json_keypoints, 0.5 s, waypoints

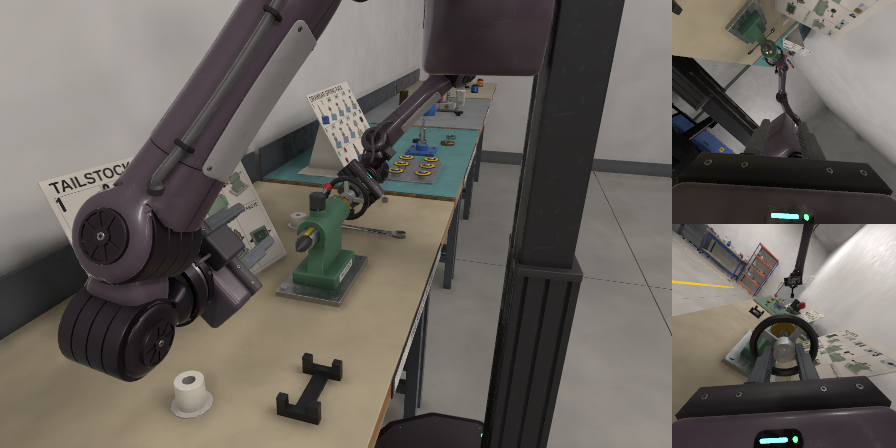R 292 -101 125, 9 100 -1, 71 -5 71, 31. L 288 447 270, -9 -100 0, 71 -6 71, 40. Base. Camera 61 931 494, 23 -90 -38, -97 -25 0
{"right": {"points": [282.3, -220.3, 126.0, 274.5, -99.4, 107.0, 310.5, -102.1, 143.1]}, "left": {"points": [298.5, 566.5, 269.7, 309.0, 445.1, 290.9, 266.8, 448.8, 248.6]}, "base": [0.0, 0.0, 0.000]}

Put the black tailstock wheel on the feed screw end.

{"right": {"points": [281.7, -214.1, 126.3, 285.5, -94.0, 118.7, 299.7, -95.2, 132.8]}, "left": {"points": [298.7, 566.1, 269.5, 309.2, 444.7, 290.7, 267.0, 448.5, 248.5]}}
